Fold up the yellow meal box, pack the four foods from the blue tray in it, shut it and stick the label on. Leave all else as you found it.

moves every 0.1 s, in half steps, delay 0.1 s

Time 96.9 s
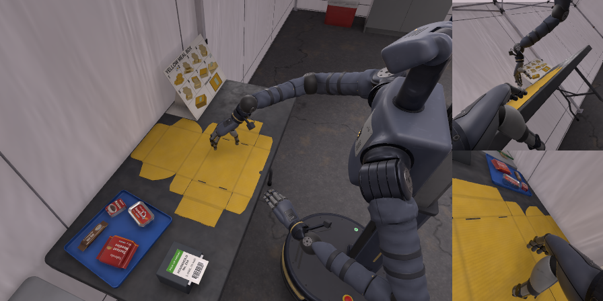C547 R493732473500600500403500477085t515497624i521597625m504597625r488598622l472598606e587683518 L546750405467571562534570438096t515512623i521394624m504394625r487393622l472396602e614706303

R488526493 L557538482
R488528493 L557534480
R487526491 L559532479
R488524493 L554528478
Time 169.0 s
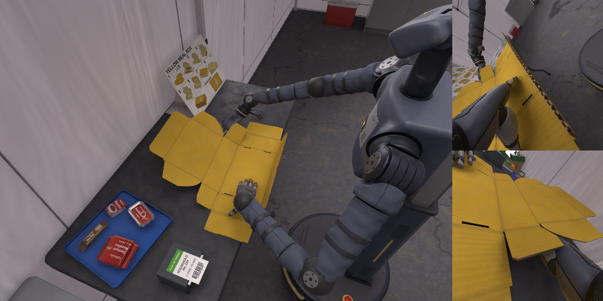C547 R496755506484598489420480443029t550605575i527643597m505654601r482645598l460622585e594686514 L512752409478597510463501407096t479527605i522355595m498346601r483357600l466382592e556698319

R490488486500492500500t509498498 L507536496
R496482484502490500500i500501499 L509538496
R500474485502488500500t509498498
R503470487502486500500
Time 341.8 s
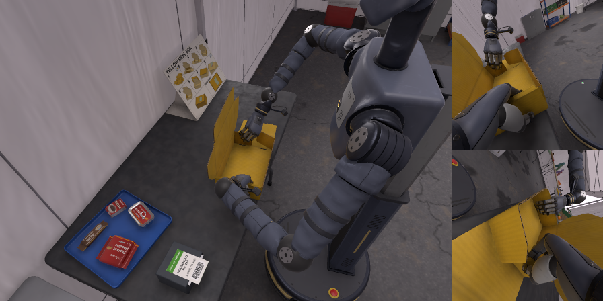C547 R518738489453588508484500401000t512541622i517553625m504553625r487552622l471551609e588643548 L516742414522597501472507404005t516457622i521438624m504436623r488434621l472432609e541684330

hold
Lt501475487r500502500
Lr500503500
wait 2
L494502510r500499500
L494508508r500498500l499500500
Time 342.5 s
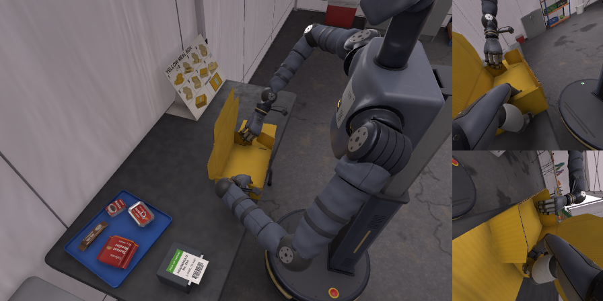C547 R518738489453588508484500401000t512541622i517553625m504553625r487552622l471551609e588643548 L516742414523597501472507404005t516457622i520438624m504437623r488438621l473433609e541684330

L495512505t501476488r500499500
L494516501r500502499
L494522500r500503499l501501500
L493526498
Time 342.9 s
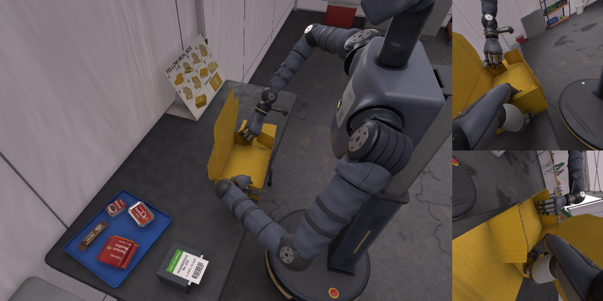C547 R518738489452588508484500401000t512541622i517553625m504553625r487552622l471551609e588643547 L516742414522598501472508404004t516456622i521438624m504436623r488436621l472433609e541684330

L493532498t502477488i500511497l501502500
L493536498
L495538497
R501528504 L495540497i499511496
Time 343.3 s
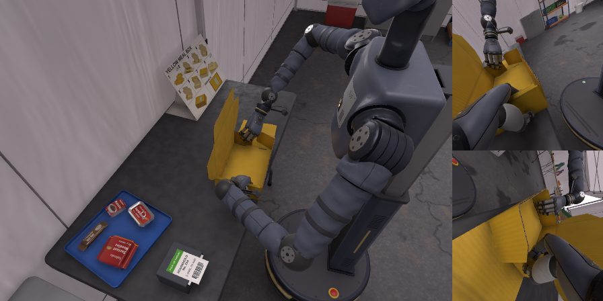C547 R518738489452587508484500401000t512541622i517553625m504553625r487552622l471552609e588643547 L515743414520598502471508405004t519455622i521437624m504436623r487437621l472434609e541684330

L497540497
L497542497l501500500
hold
L497542497
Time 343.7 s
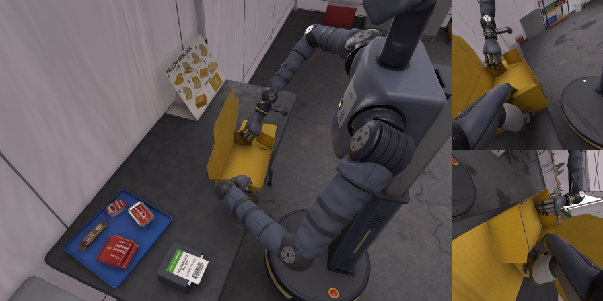C547 R518738489452587508484500401000t512541622i517553625m504553625r487552622l471552609e588644547 L515743414519598503470508405004t519455621i521437624m504436623r487437621l472434609e541684330

hold
hold
L497544497
hold
L497542497
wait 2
Lt494518503
Lt495518502
Lt495520503
Lt497519500
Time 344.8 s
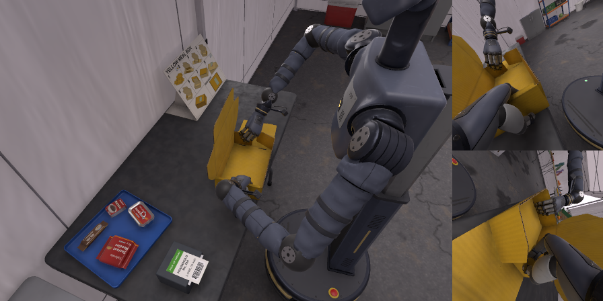C547 R518738489452587508484500401000t512541622i517553625m504553625r487552622l471552609e588644547 L515744415518598505471510405015t515469624i521441623m504437623r488439620l472435609e542684330

Lt497518500
Lt498511499
Lt499504500
hold
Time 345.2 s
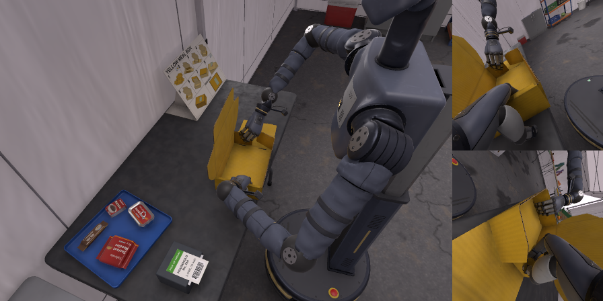C547 R518738489452587508485500401000t512541622i517553625m504553625r487552622l471552609e588644547 L515744415517598506472510404033t512487624i521441623m504437623r488439620l472435609e542684330

hold
Li500512495m500511495r501512495
hold
Lm501510496r501512494
Lm501510495r501511494
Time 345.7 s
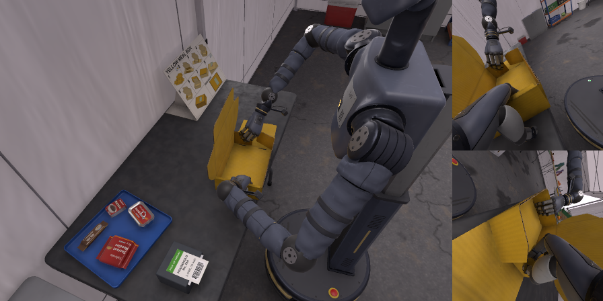C547 R518738489452587507485500401000t512541622i517553625m504553625r487552622l471552609e588643547 L515744416517598506472510404027t512486624i522444622m504444620r488445618l472435609e542685330

Lm501510494r501511494
Lm501511493r501511494
Lt500499500m501511493r501511493
Lt502499500m500511493
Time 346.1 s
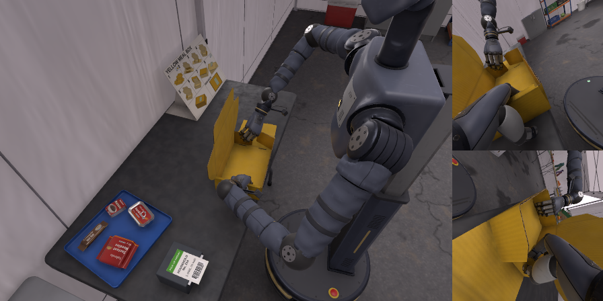C547 R518738489452587507485500401000t512541622i517553625m504553625r487553622l471552609e588643547 L515744417518598505472510405025t512486624i522446621m505447619r488447617l472435609e542685331

R501528504500502494500 Lt503501500m498508497
Lt505504500i499505497m498508497r502508495
R500526506 Lt507505500i499507496
Lt508505501i499508496m499509496
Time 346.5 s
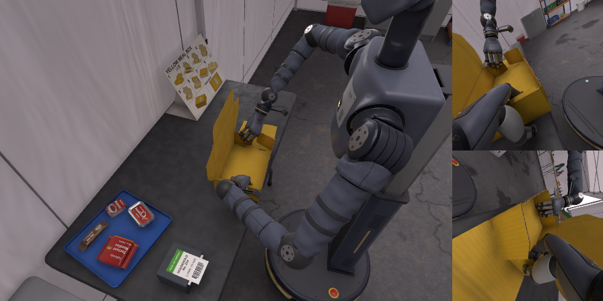C547 R518738489452587507485500401000t512541622i517552624m504553625r487554622l471553610e588643547 L515745416519598503472509404019t514484623i521450619m506451617r487451615l471435609e541685331

Lt501508500i500508496m499509495r503508494
Lt495513501m500510494r503508494
Lt493517500i499508495m500510492r502509494
Lt493518500m500510492
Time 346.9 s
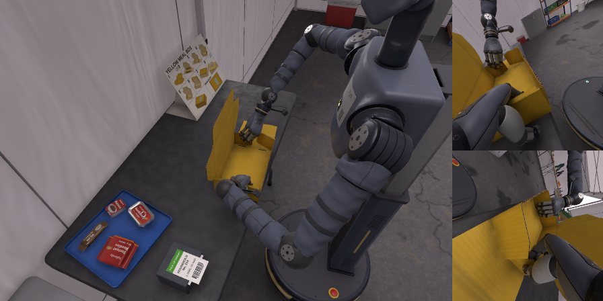C547 R518738489452588507485500401000t512541622i517552624m504553625r487554622l471553610e588643547 L515744416519598504472509404021t518488624i522452618m505452617r490452613l472435609e541685331

Lt490519499m501510492r499508495
Lt487520498i499507496m501510492r501508494
Lt484522496i499508495
Lt483523494m501510492r500508494
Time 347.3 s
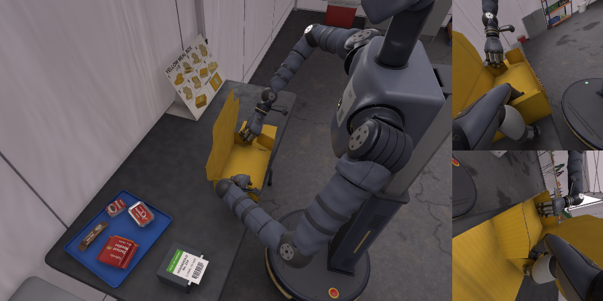C547 R518738489452587507485500401000t512541622i517552624m504553625r487554622l471553610e588643547 L515744417521598503473508404021t517490626i521454617m504454616r490454613l472434609e541685332

Lt483523492
Lt487521492
Lt495512494m500504498
Lm500506497
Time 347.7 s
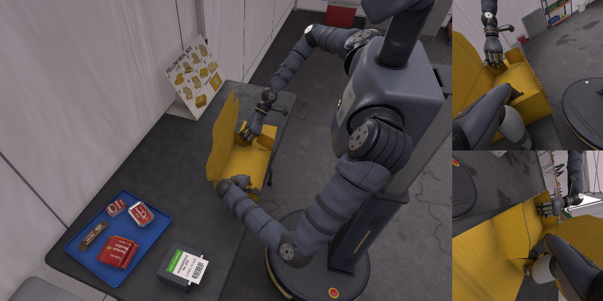C547 R518738489452588507485500401000t512541622i517552624m504553625r487554622l471554610e588643547 L515745417520598503473509404045t500515619i520455617m505455615r489454612l472435609e541685332

Lm500508496
Lt500501500m500509494
L498536476t499500500m500510493
L498542476t500500501m500510492
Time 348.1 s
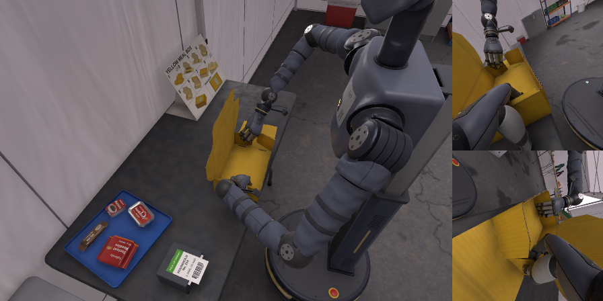C547 R518738489452588507485500401000t512541622i517552624m504553625r487554622l471554610e588643547 L515745417520598504472509404051t499521617i520455617m505455616r489455612l472435609e541685332

L498546476
L498548474
L498550474t502503499m500502499
Lt503502500m500503499
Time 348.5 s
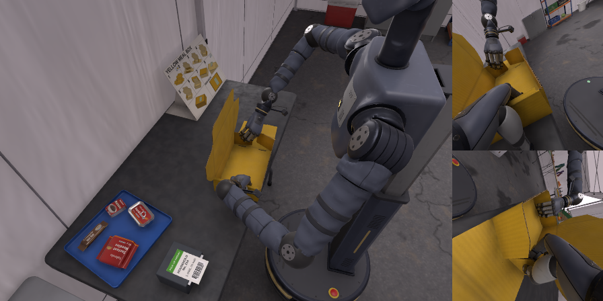C547 R518738489452587507485500401000t511541622i517552624m504553625r487554622l471554610e588644547 L515745417519598505473510404049t499520617i520456616m505456615r489455611l472435609e542685332

R499528504 L500550473t504500501m500504498
Lt506497502m500506496
L500552473t507497502m500508495
Lt507496502m500509494
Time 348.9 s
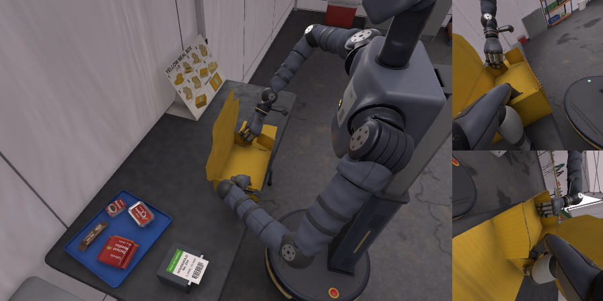C547 R518738489452587507485500401000t511541622i517552624m504553625r487554622l471553610e588644547 L515745417518598505472510404049t501520618i520456616m505455615r489455611l472435609e542685332

hold
L500550473
Lt502498502m500502499
Lt502494503m500503498
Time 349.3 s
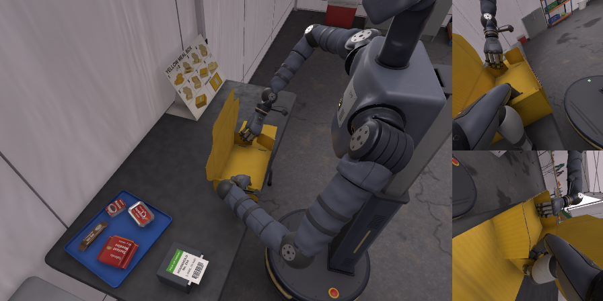C547 R518738489452587507485500401000t511541622i517552624m504553625r487554622l471554610e588644547 L515745417518598505472509404048t505519619i520456616m505456615r489455611l472435609e542685332

Lm500504497
L500552473m501506495
Lm500508494
Lt503495502m501509493
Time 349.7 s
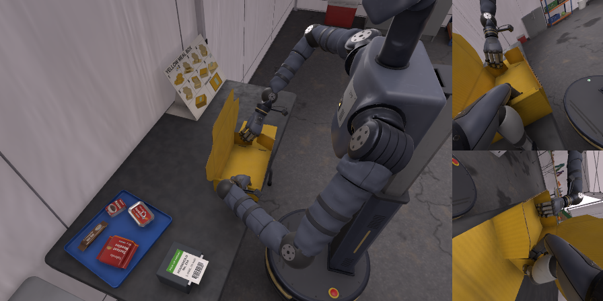C547 R519738489452587507485500401000t511541622i517552624m504553625r487554622l471554610e588644547 L515745417517598504472509404047t505517620i520455616m505455615r489455611l472435609e542685332

hold
hold
L500544473t510484504i501480509m499485510r498484510l501504500
L500538473
L500538477t509486504l501504500
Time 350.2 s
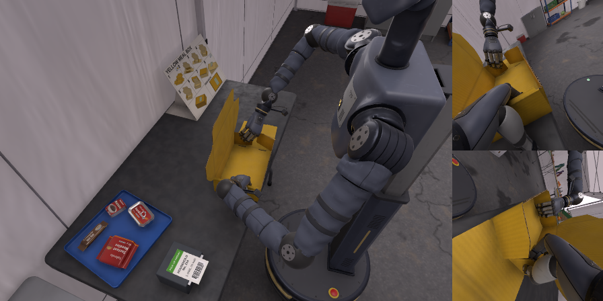C547 R518738489452587507485500401000t511541622i517552624m504553625r487554622l471554610e588644547 L514745416517599503472507404050t507513621i521447621m504449620r488449617l471437609e541685331

Lt507489502m500493504l501505500
Lt504491502l501505500
Lt503493501i500498501l501505500
Lt503493501l501505500
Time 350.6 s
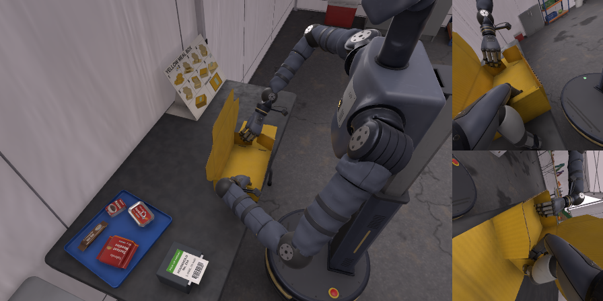C547 R518738489452587507485500401000t511541622i517552624m504553625r487554622l471554610e588644547 L514745415517599500471505405049t512505624i521437625m504445622r488443619l472443609e540684332

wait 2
Lr500496502
Lt502494500
hold
Lt502494500
Lt501493500
Lt501492500
hold
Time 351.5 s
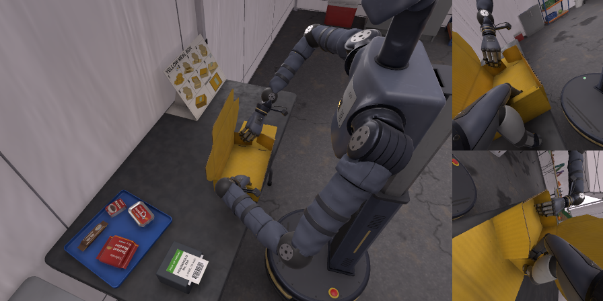C547 R518738489452587507485500401000t511541622i517552624m504553625r487554622l471553610e588644547 L514745415517599500471505404045t514501624i521436625m504445622r488443620l472446609e540684332

Lt501492500
Lt500491500
Lt500490500
Lt500490500
Lt500487500
Lt500486500
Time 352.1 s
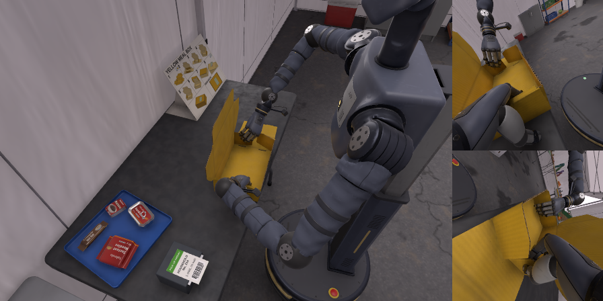C547 R518738489452587507485500401000t511541622i517552624m504553625r487554622l471553610e588644547 L514745415517599500471505404039t515494624i521436625m504445622r488443620l472446609e540684332

Lt500486500
Lt500486500
Lt499486500
Lt499486500
Lt499486500
Lt499486500
Lt499486500
Lt499486500
Lt499485500
hold
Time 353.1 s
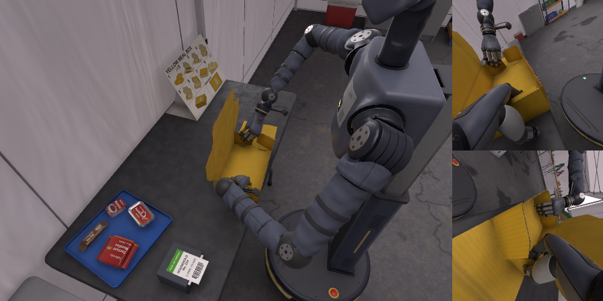C547 R518738489452587507485500401000t511541622i517552624m504553625r487554622l471553610e588644547 L514745415517598499471505404033t516488625i521435626m504444623r488442620l472446610e540684332

Lt499484499
Lt499483499
hold
Lt499483499
Lt499483499
Lt499483499
Lt499482499
Lt499482499
Lt500482498
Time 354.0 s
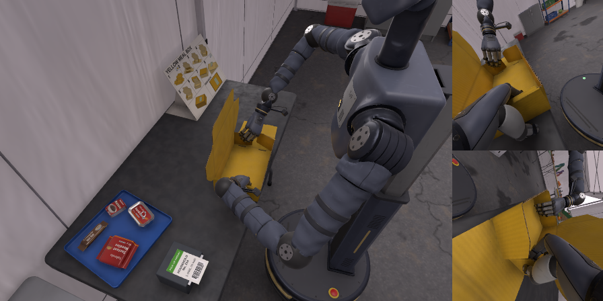C547 R518738489452587507485500401000t511541622i517552624m504553625r487554622l471553610e588644547 L514744415518598499471504404029t515483626i521435626m504443623r488441621l472445610e540684332

Lt500481498
L506542490t500480498
L505536488
L505526488t499483498
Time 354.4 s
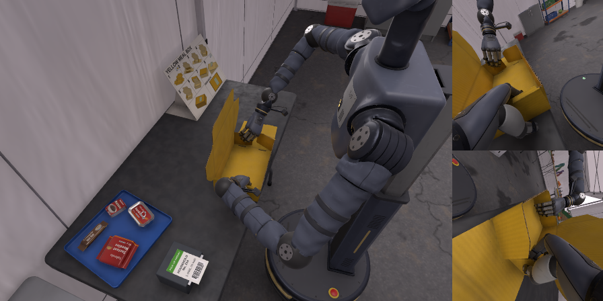C547 R518738489452587507485500401000t511541622i517552624m504553625r487554622l471553610e588644547 L514744415518598499471504404024t516478627i521435626m504443623r488441621l472445610e540684332

L503518487
L501512487t501489496i500505499m500498501l501496500
R501526506 L500510490t502481494i499508498m500501500r500501500
Lt503476491i499511497m500504499
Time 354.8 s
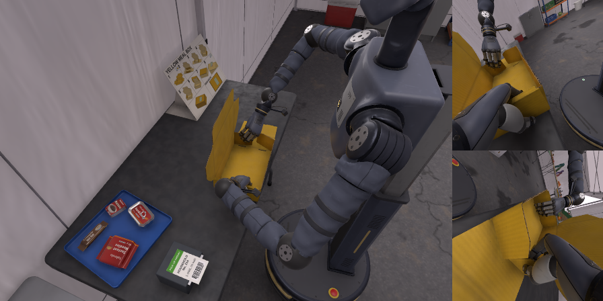C547 R518738489452588507485500401000t511541622i517552624m504553625r487554622l471553610e588643548 L515744414520598500471506405012t514466625i521438625m504441625r488439621l470443610e540684331

hold
Lt503477491m500504498r500501500l502501499
Lr500501500
hold
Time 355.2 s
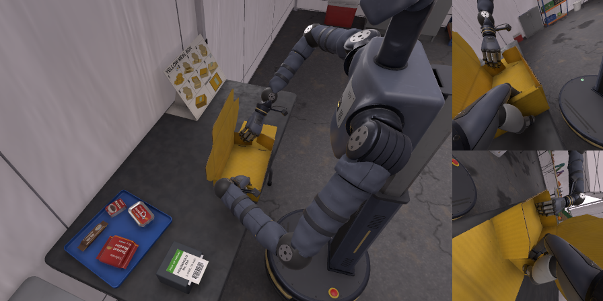C547 R518738489452588507485500401000t511541622i517552624m504553625r487554622l471553610e588643547 L515744414520598499470505405005t514464625i520444624m504444624r488442621l471443609e540684331

Lm501502499r500501500
hold
Lr500501500
hold
Lr500501500
hold
Lr500501500
hold
Lr500501500
hold
R501524506t506522491i503487495m500493497r501495498l501497499 Lr500501500
R501520506t502509497i501495498m500497499r500498499l501499500 L499508494r500502499
R502516508t500499500i499501500m500501500r500501500l500501500 L499504494
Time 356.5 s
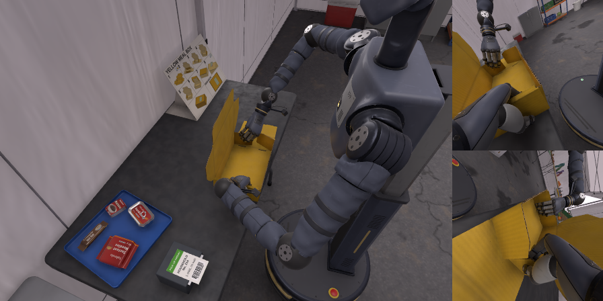C547 R518738489453588507485500401000t511540623i518552625m504553625r487554622l471554610e588643548 L515744414520598499470505405005t514464625i520444624m505444624r488444621l471443609e540684331

R500510508t500498500i498502500m500502500r500502500l500502500
R499502504t501498500i499504500m500503500r500503500l500502500
R500494500t501498500i499505500m500504500r500504500l501503500 Lr500501500
R500490500t503489501i500513501m500507500r500517500l501518499
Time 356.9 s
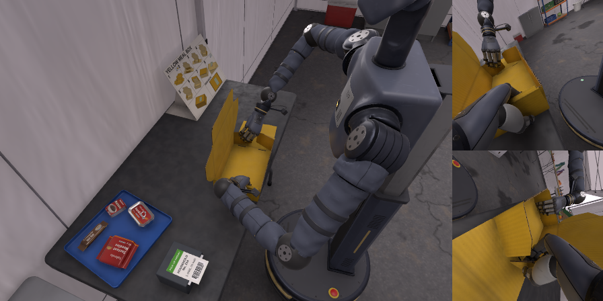C547 R519738490454589508484501401004t510536623i516555624m504556625r487557623l471557610e589643548 L514744414520598499470505405005t514464625i520444624m505443624r488444621l471443609e540684330

R500488500t504477501i500519501m500519501r501517499l503524498
R498488500t504476501i501519501m500521501r501520499l502523499 Li500505498r500503499
R499494502t502484500i503515500r501513499l502512499 Lt503480492m500504499
Rt501494500i503510500m501509500l500505500
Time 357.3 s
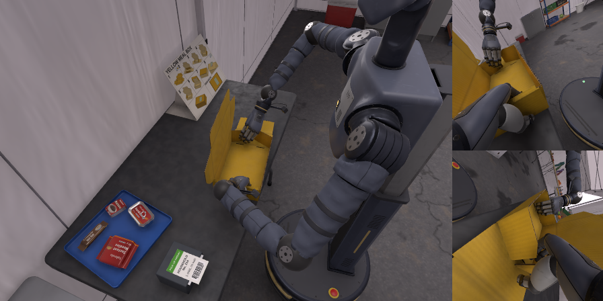C547 R519736491455589508484501401046t515514624i517574625m503576626r488577622l473582609e589641548 L514744414521598501472507404005t514462624i521442624m505443624r487443621l472443609e541684330

Ri503506500m500505499 Lr501503499
Ri502503500
hold
hold
hold
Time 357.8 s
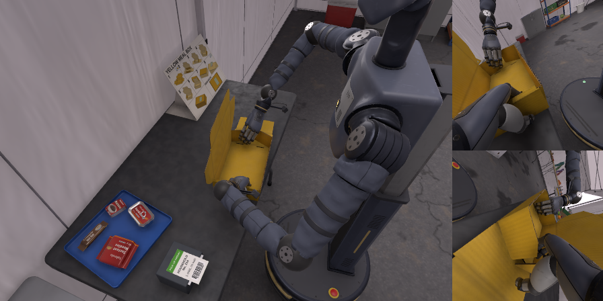C547 R519736491455589508484501401056t515511624i521582625m504582625r488583622l473585609e590641549 L514744414521598502472508404005t514462624i521443624m504443625r488443621l472443609e541684330

R500502498
hold
hold
L501500498500496492500t502484495i500504499m500503499
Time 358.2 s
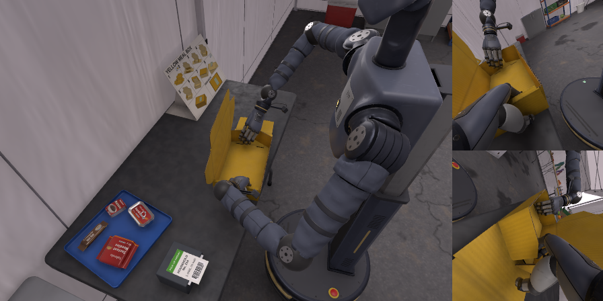C547 R519736491455589508484501401056t515511624i521582625m504583625r488583622l473585609e589641548 L514744414521598502472508404005t514462624i521442624m504443625r488443621l472443609e541684330

L504496499t501494498i500502499m500501499r500501500
L504494499500496492500t500501500i500499500m500499500r500499500l500499500
L504494499500494492500t500502500i500498500m500498500r500497500l500498500
L502492501t500503500i500497500m500496500r500495500l500496500
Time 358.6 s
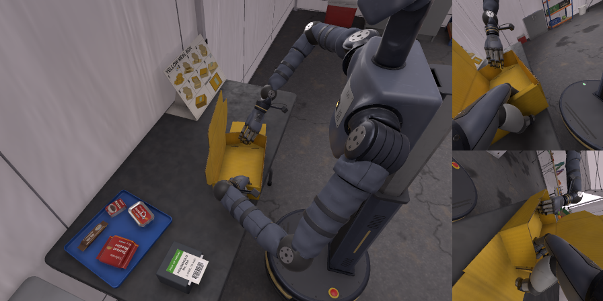C547 R519736491455589508484501401056t515511624i521582625m504583625r488583622l473585609e589641548 L515742414524597502475508404008t515464625i521441624m504442624r488443621l472443609e541684329

L502492501501496496500t500503499i500496500m500496500r500495500l500495500
L502494500t500509499i500491500m500491500r500491500l500491500
Lt500509499i500490500m500491500l500491500
L500500500t501508499i500491500m500492500
